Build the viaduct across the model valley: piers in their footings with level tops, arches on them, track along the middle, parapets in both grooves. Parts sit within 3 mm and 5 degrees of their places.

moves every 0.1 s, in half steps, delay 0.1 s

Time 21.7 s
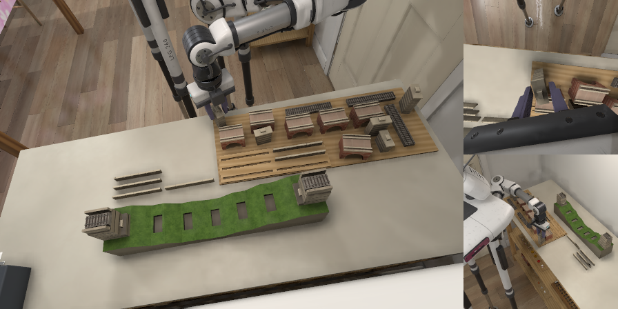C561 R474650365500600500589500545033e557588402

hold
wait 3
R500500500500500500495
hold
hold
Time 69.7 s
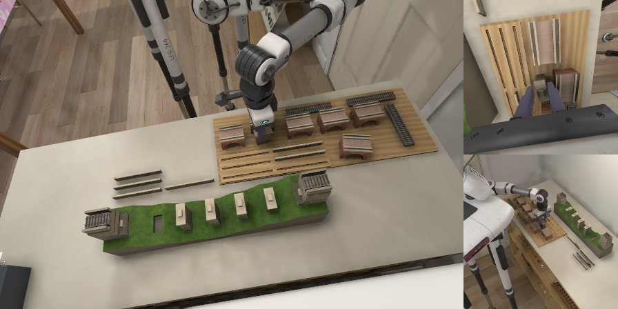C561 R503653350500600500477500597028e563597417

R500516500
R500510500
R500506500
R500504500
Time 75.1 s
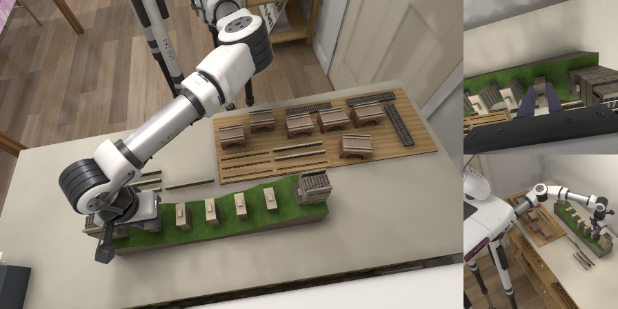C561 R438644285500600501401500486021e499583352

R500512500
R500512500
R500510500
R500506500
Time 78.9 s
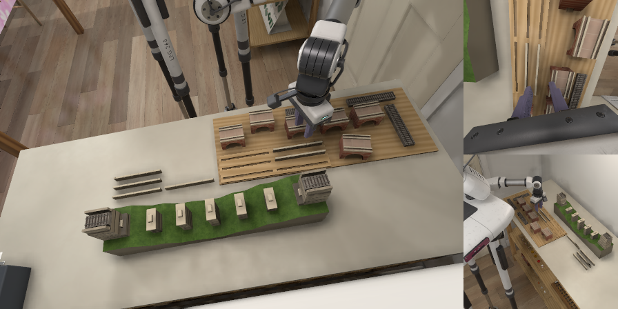C561 R534648347500600500460500592033e564591433

R583514553502534500500
R565510544502526498500
R546508531500518498500
R529504518500512500500
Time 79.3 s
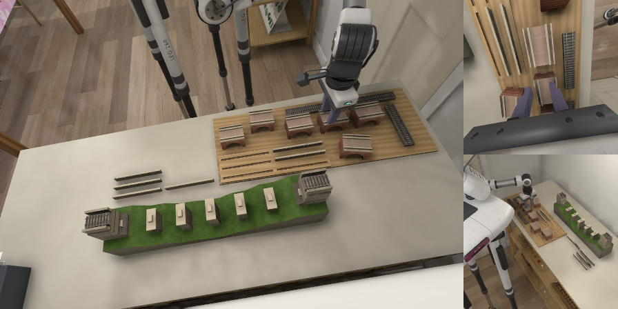C561 R550650357500600500481500598033e564596448

R515502509
R508500505500502500500
hold
hold
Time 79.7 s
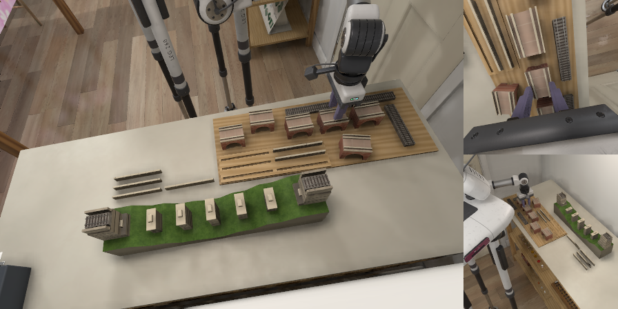C561 R556651361500600500488500599033e564597451

hold
hold
hold
R500500500500500500526
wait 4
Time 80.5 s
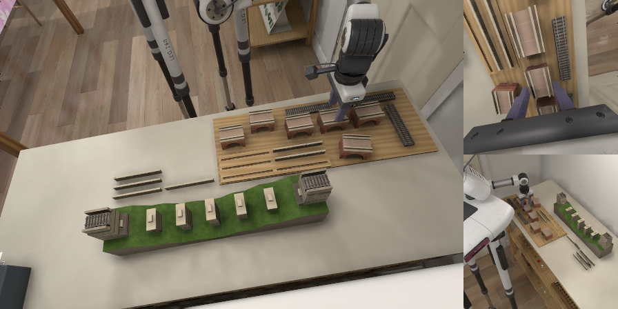C561 R556651361500600500488500599053e564597451

hold
R500506498
R500514496
R500522496
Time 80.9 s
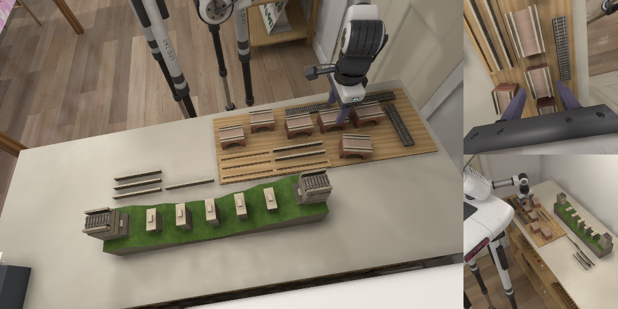C561 R556652360500600500488500599059e564597451

R500528498
R500528500
R500522500
R500516500
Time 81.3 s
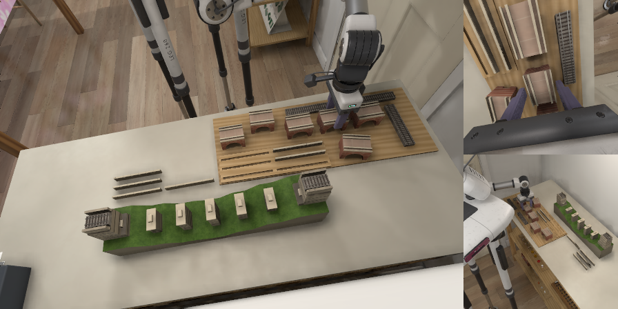C561 R556657360500600500488500599059e564599450

R500510500
R500506500
hold
R500502500
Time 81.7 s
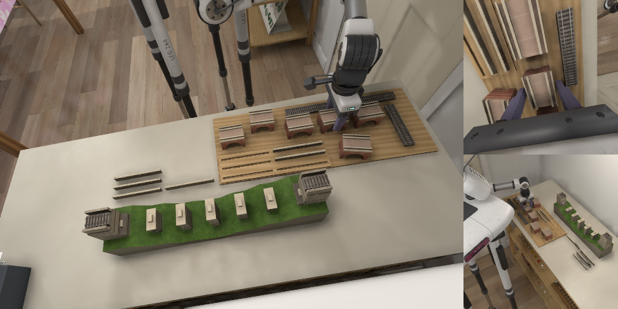C561 R556659360500600500488500599059e564601451

hold
hold
hold
R500500500500500500495
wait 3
R500500500500500500495
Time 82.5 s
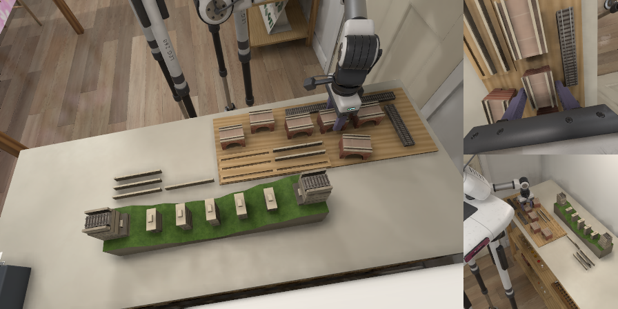C561 R556659360500600500488500599054e564601451

hold
R500500500500500500495
hold
hold
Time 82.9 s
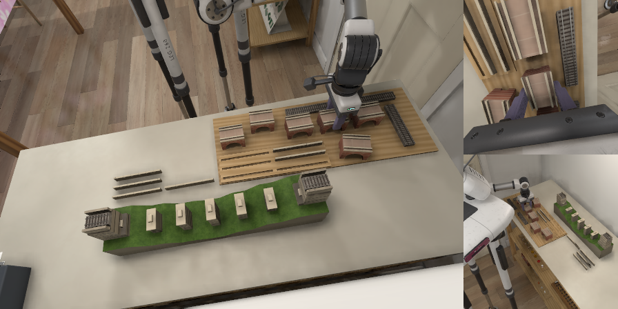C561 R556659360500600500488500599050e564601450

hold
R498490500
R498470500
R494446494
R489428483
R478416467
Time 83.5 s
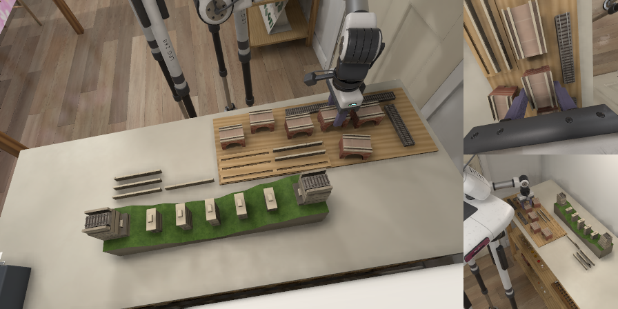C561 R555654360500600500488500599050e564598450

R467414452
R458418441
R454424435500498500500
R452432429
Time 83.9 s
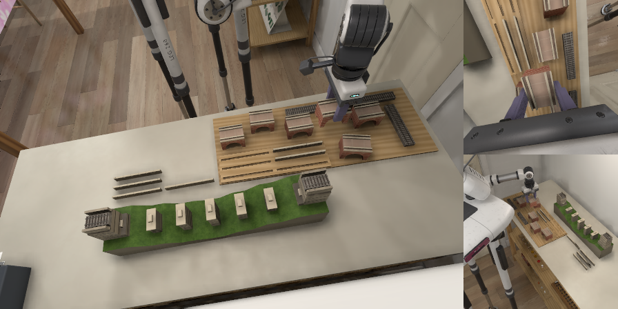C561 R549636351500600500488500599050e563588439

R449438425
R447442422
R445446420
R445450418
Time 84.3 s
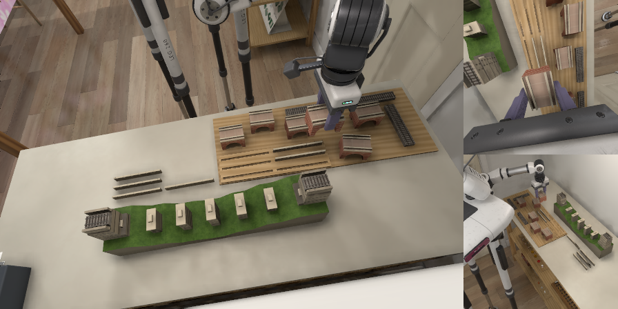C561 R539623335500600500487500599050e560580421

R443456416500498500500
R441464414
R439476412
R443500414498500500500
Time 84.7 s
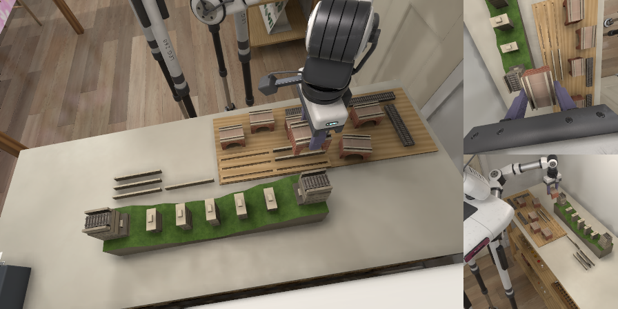C561 R526613318500600501486499599050e552574402

R447530420
R460558437498498500500
R474572460
R489570481
